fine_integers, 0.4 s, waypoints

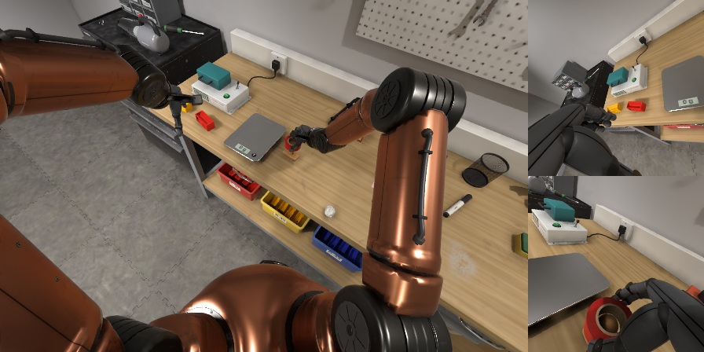R 603 -186 81, 16 47 -87, 94 -33 0, 53, tips 13 7 105, 20 73 105, 4 74 105, -9 35 48. L 522 140 312, 0 0 -100, -100 0 0, 81, tips 13 10 103, 18 -89 104, 3 -89 105, -11 -90 102. Camera 50 -9 731, 54 -7 -84, -13 -99 0
60318,-18550,8085,-22675,-16042,-6030,5338,1305,732,10459,1954,7260,10524,443,7400,10517,-860,3457,4775,52239,13966,31202,-22223,22192,-11,8060,1260,1029,10332,1776,-8899,10427,336,-8948,10526,-1057,-9013,10209

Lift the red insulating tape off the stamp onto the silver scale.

61118,-17744,12125,-22658,-16049,-6028,3863,1558,3977,9756,1816,5622,10339,484,5714,10210,-859,3515,4706,52228,13948,31214,-22219,22194,-22,8060,1260,1029,10332,1775,-8899,10427,336,-8948,10526,-1057,-9013,10209
